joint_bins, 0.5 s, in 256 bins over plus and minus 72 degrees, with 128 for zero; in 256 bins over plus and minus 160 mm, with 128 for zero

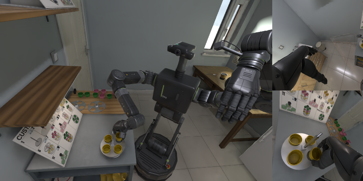R joints 109 18 -116 92 91 -103 158, 477 -157 88, 0 0 -100, 2 -100 0, 28, tips 15 16 124, 15 74 126, 6 45 63, -10 43 56, -22 42 51. L joints 144 43 -83 81 98 -107 40, 421 246 528, 0 0 -100, -100 0 0, 96, tips 15 12 123, 21 -106 124, 4 -106 125, -13 -107 122, -28 -104 102. Torso joints 274. Base. Camera 863 160 783, -72 -42 -56, -55 83 9

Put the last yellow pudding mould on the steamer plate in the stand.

124 127 127 127 125 131 129 34 128 128 128 128 128 128 128 128 128 128 128 128 128 128 128 128 128 128 128 128 128 128 255 128 128 128 128 128 128 128 128 128 128 128 128 128 128 128 128 128 128 128
